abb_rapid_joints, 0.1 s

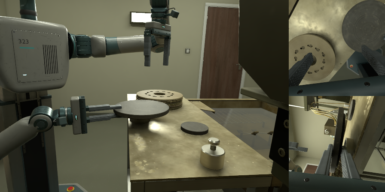R joints 9 15 -42 129 -147 33 -100, 480 124 57, 51 86 2, 2 1 -100, 22. L joints 96 58 -65 115 106 -115 61, 497 342 234, 0 0 -100, 0 -100 0, 128. Torso joints 688. Camera 988 -345 272, -62 76 -22, 77 64 2
T_ROB_R: MoveAbsJ [8.8,15.4,-42.0,129.0,-147.3,32.6,-100.4], vmax, fine, tool0;
T_ROB_R: g_MoveTo 21.9;
T_ROB_L: MoveAbsJ [96.0,58.0,-65.4,114.5,106.3,-115.2,60.9], vmax, fine, tool0;
T_ROB_L: g_MoveTo 128.0;
Set_torso [687.9];

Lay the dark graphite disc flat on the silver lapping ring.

T_ROB_R: MoveAbsJ [8.3,15.6,-44.3,128.1,-146.2,28.0,-102.2], vmax, fine, tool0;
T_ROB_R: g_MoveTo 0.5;
T_ROB_L: MoveAbsJ [96.0,58.0,-65.4,114.6,106.4,-115.2,61.0], vmax, fine, tool0;
